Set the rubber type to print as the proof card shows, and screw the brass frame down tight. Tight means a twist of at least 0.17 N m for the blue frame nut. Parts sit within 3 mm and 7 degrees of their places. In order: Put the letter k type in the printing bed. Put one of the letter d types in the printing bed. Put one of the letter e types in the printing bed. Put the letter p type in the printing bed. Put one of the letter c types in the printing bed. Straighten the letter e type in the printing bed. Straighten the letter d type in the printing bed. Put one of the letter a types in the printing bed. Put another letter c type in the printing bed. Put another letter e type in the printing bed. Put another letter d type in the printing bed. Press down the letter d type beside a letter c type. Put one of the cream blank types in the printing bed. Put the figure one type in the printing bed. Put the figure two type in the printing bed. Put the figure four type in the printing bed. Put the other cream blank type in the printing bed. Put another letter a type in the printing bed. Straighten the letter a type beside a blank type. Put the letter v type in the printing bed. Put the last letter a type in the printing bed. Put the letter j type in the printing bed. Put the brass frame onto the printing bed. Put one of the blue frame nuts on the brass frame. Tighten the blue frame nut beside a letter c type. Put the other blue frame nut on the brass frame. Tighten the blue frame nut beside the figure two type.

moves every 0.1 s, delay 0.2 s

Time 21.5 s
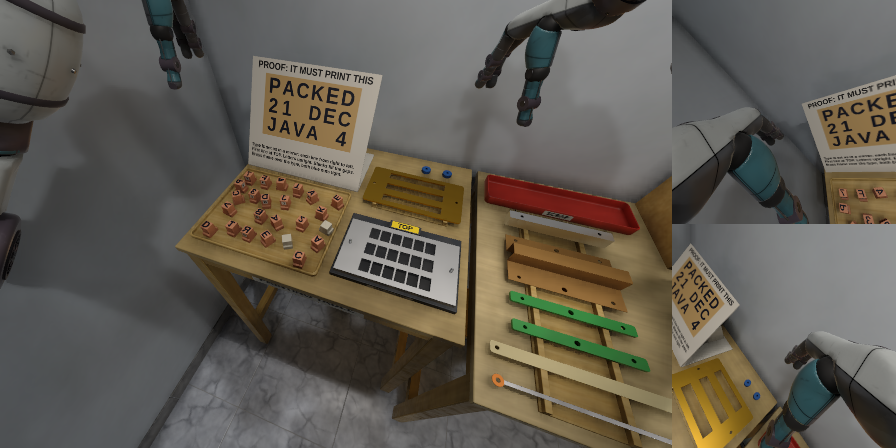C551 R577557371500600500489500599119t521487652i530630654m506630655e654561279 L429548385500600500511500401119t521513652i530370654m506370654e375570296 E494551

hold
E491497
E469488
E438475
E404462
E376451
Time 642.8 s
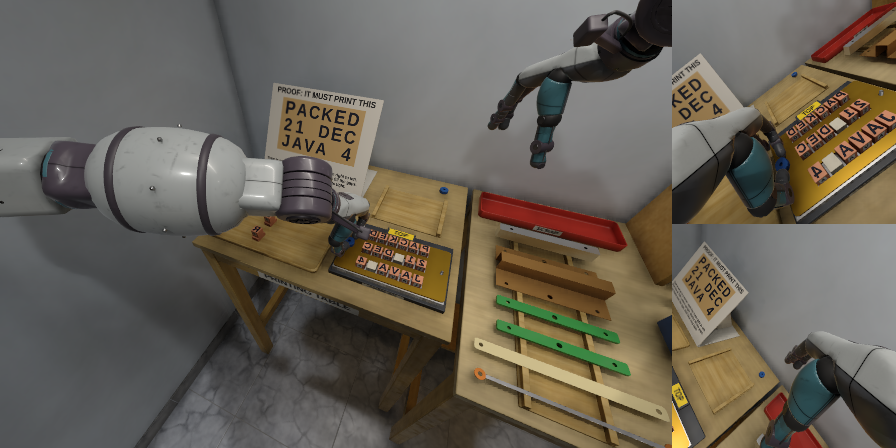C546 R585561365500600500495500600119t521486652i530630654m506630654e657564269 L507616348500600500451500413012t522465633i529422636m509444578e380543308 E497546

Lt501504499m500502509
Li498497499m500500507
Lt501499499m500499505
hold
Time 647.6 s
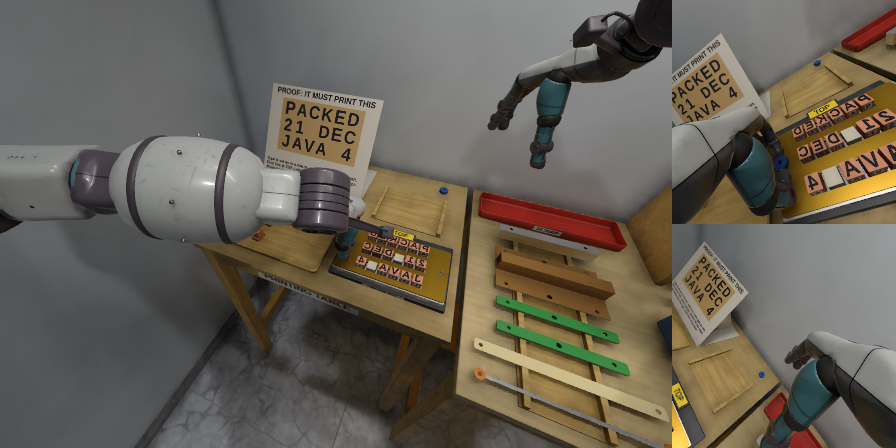C546 R585561365500600500495500600119t521486652i530630654m506630654e657564269 L507618348500600500475500403011t524465633i526421635m509446593e385547311 E497546

Lt501495497i501505497m500500497
Lt501489495i502510495m500501496
Lt501487494i502512494m500500496
Li502511495m500500496
Lt501486495i502513495m500500496
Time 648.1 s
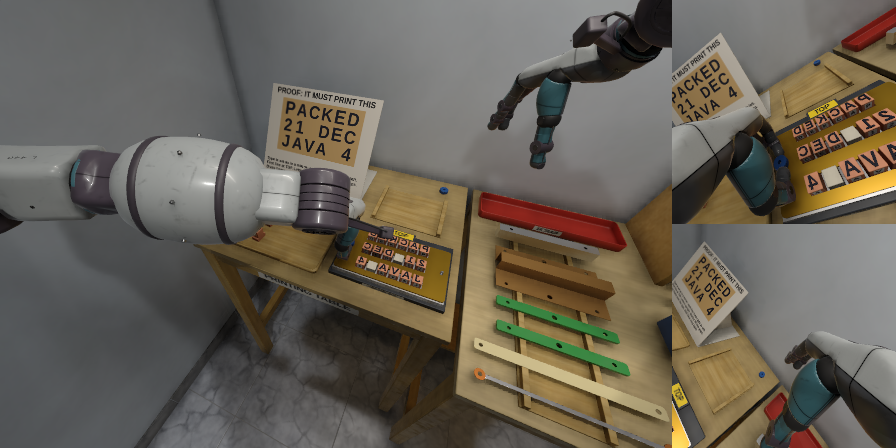C546 R585561365500600500495500600119t521486652i530630654m506630654e657564268 L507618348500600500475500403007t524462632i527424634m509446590e385547311 E497546

Lt502486495m500500496
Lm500500496
hold
Lm500500496
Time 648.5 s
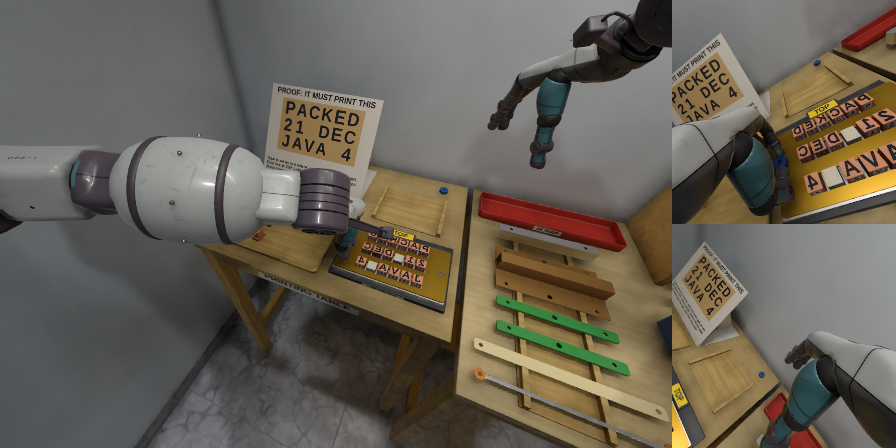C546 R585561365500600500495500600119t521486652i530630654m506630654e657564269 L507618348500600500475500403006t524461633i527424635m509446585e385547311 E497546

hold
hold
L500499500500503500500t502488495i502511495m500499498
L500499500500505500500
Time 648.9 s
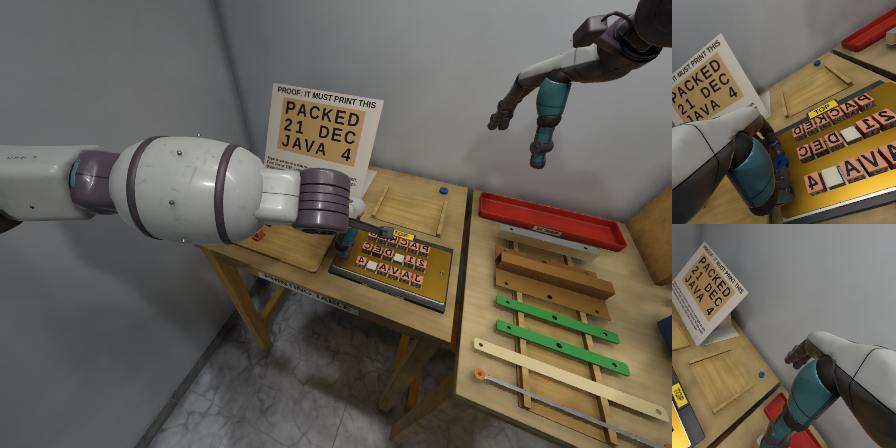C546 R585561365500600500495500600119t521486652i530630654m506630654e657564269 L507618348500600500475500403006t524462633i527424635m509446580e385547311 E497546

L500500500500505500500m500499499
L500500500500505500500
L500499500500506500500e496495498
L500499500499506500500
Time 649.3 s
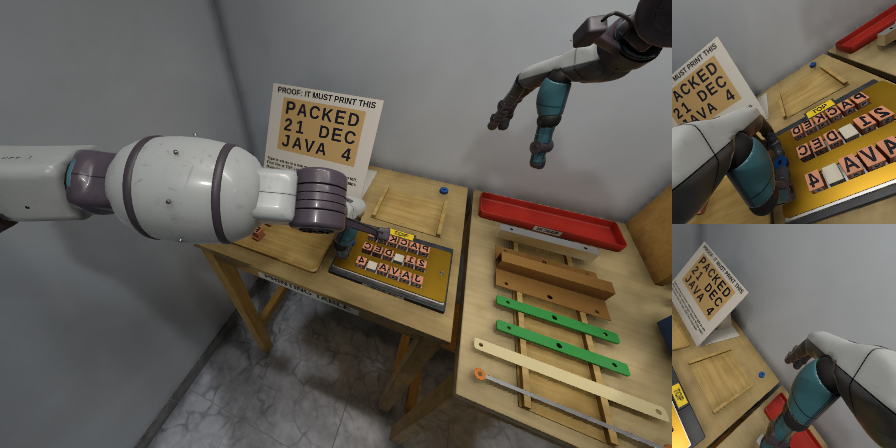C546 R585561365500600500495500600119t521486652i530630654m506630654e657564268 L507618348500600501470500405007t525462633i527424635m509445579e384547311 E497546

L500500500499505500500
L501499500500505500500
L501500499500506500500
L501500499500506499500
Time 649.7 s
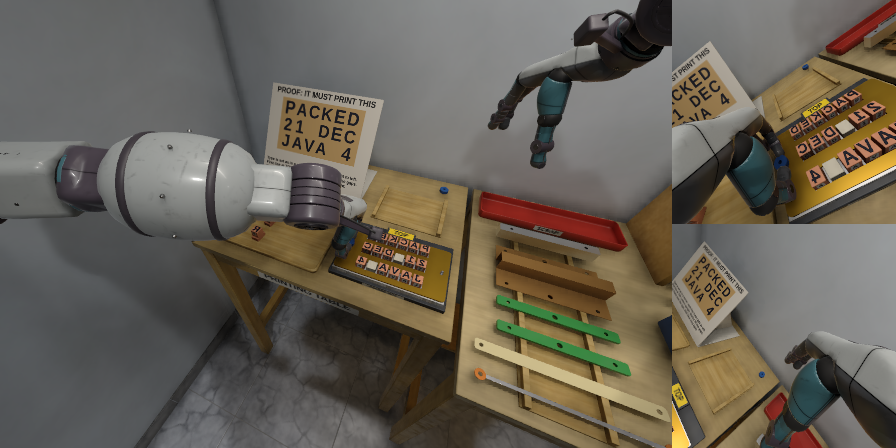C546 R585561365500600500495500600119t521486652i530630654m506630654e657564269 L507618348499600500462500407007t526462633i527424635m509444578e382545310 E497546

L501500500500504499500
L501500499500503500500
L500500499
L500500500500502500500
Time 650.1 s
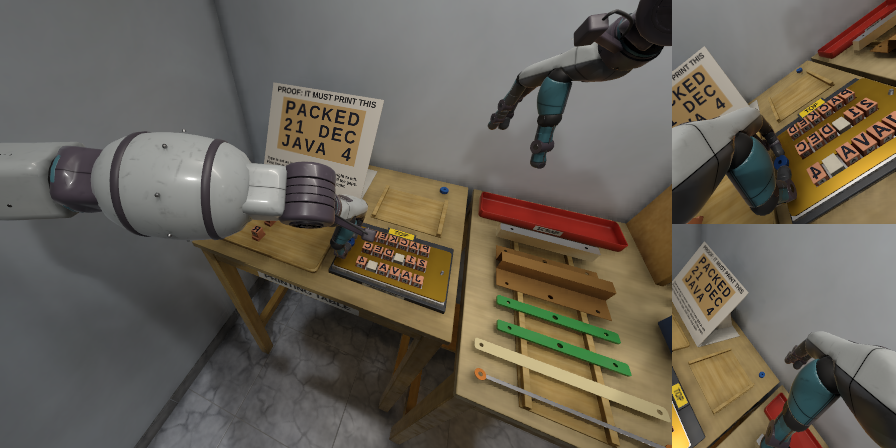C546 R585561365500600500495500600119t521486652i530630654m506630654e657564269 L507618348500600500456500410007t526462633i526424635m509444578e381545309 E497546

L500500500500503500500
hold
L501500500500502500500t498489495
L501500500500503500500
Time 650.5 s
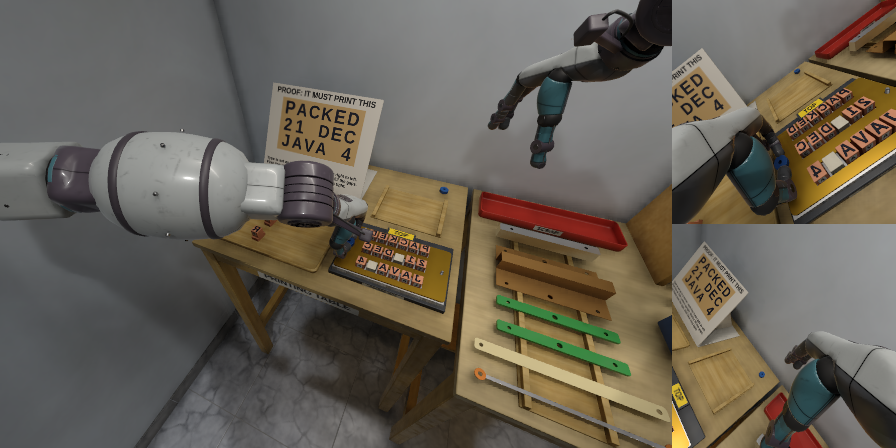C546 R585561365500600500495500600119t521486652i530630654m506630654e657564269 L507618348500600500454500411007t527461633i526424635m509444578e380545308 E497546

hold
L500500500500502500500
L501500500500502500500
L501500500500503500500
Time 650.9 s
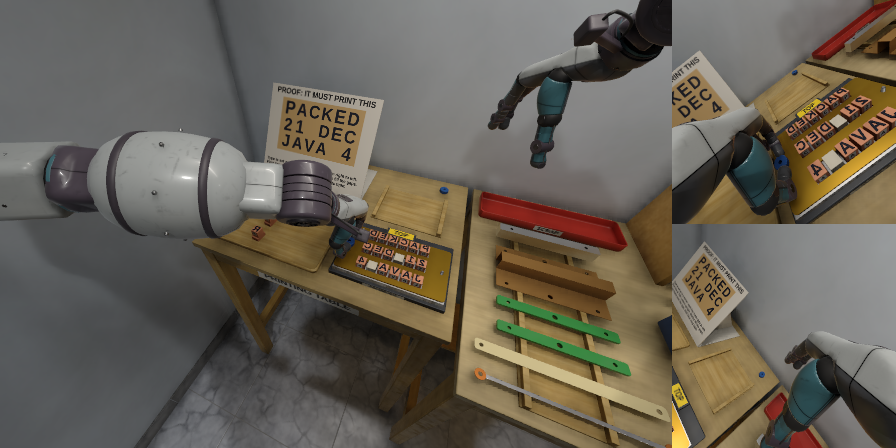C546 R585561365500600500495500600119t521486652i530630654m506630654e657564269 L507618348500600501451500413007t527461633i526424635m509444578e380545308 E497546

hold
L500500500499502500500
L501500500499503500500
L501500500500503500500e500495500
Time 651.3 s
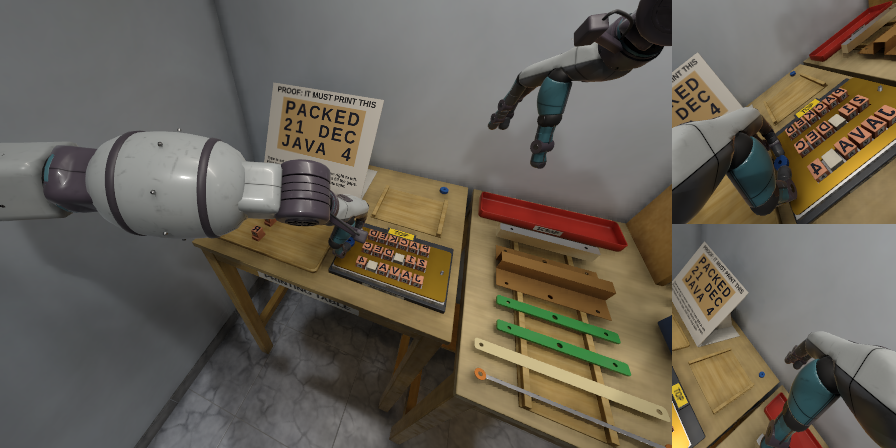C546 R585561365500600500495500600119t521486652i530630654m506630654e657564269 L507618348500600501449501414007t527462633i526424635m509444578e380545308 E497546

L500500500500503500500
hold
L501500500500504500500
L501500500500505500500
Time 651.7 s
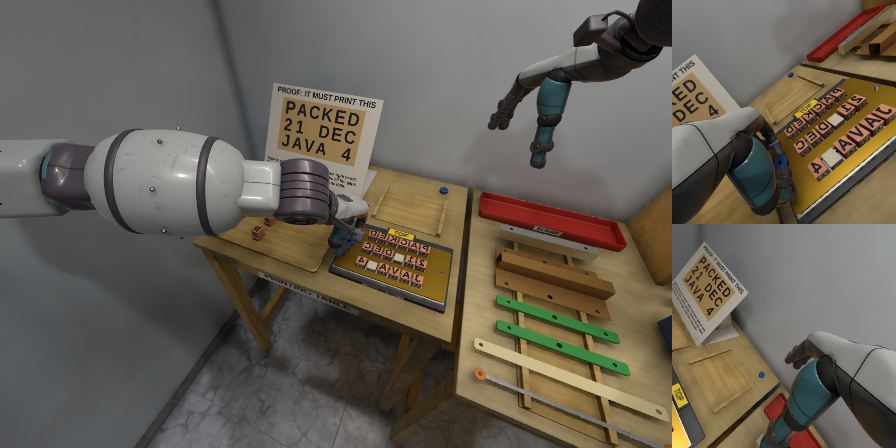C546 R585561365500600500495500600119t521486652i530630654m506630654e657564269 L507618348500600500446500416007t527462633i526424635m509444578e379543308 E497546

L500500500500505500500
L500500501
L500500501500502500500
L499500501500502500500
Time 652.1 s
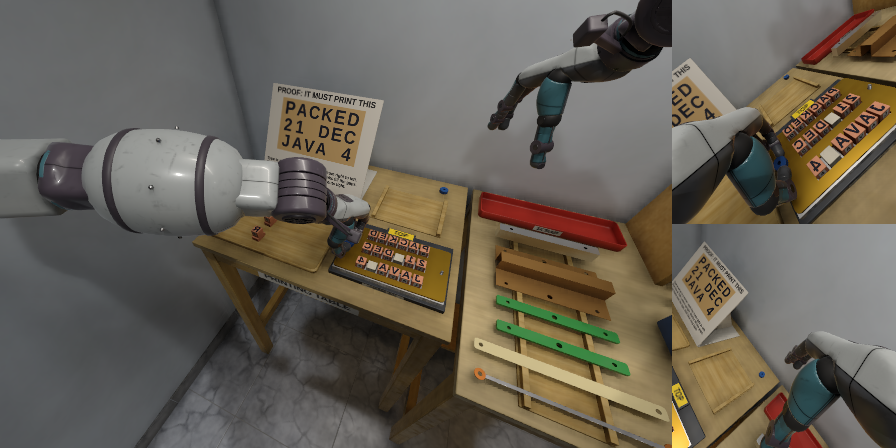C546 R585561365500600500495500600119t521486652i530630654m506630654e657564269 L507618348500600501442501419007t526462633i526424635m509444578e379543307 E497546

L499500502499502500500
L499500502499502500500t498490496
L499500502500503500500
L499500502500505500500i502510495
